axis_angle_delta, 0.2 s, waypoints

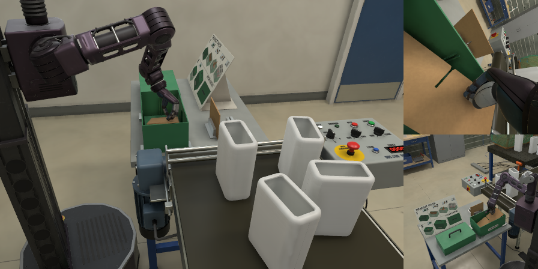R 431 -74 21, -26 -25 -93, 90 -41 -14, 0, tips 12 40 101, 18 42 105, 4 42 103, -10 38 100, -23 43 91. Base. Camera 87 -1070 621, 37 75 -54, 90 -43 3

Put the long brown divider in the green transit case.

position: -0.2 -0.3 -0.1; rotation: 0.03 0.99 0.16 0.2; thumb: 0.4 2.3 -1.5; index: -0.3 -1.8 -1.0; middle: 0.0 -0.6 -0.4; ring: 0.0 0.1 0.1; little: 0.0 0.0 0.0
base: 0.0 0.0 0.0
